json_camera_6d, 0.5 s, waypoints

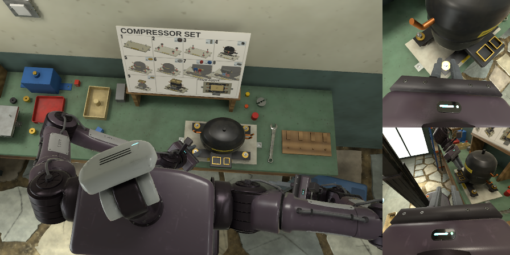R 273 206 1143, -89 -9 46, 26 -92 31, 24. L 17 90 1323, 49 -16 86, 66 71 -25, 21. Base. Camera 1339, 0 -32 -95
{"right": {"position": [0.273, 0.206, 1.143], "rotation": [-0.389, -0.390, -0.835, 0.255, -0.916, 0.309], "gripper": 0.024}, "left": {"position": [0.017, 0.090, 1.323], "rotation": [0.571, -0.683, -0.456, 0.657, 0.713, -0.245], "gripper": 0.021}, "base": [0.000, 0.000, 0.000]}

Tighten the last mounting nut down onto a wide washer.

{"right": {"position": [0.274, 0.207, 1.143], "rotation": [-0.389, -0.390, -0.834, 0.255, -0.916, 0.310], "gripper": 0.024}, "left": {"position": [0.017, 0.090, 1.323], "rotation": [0.346, -0.846, -0.405, 0.890, 0.433, -0.143], "gripper": 0.021}, "base": [0.000, 0.001, 0.000]}
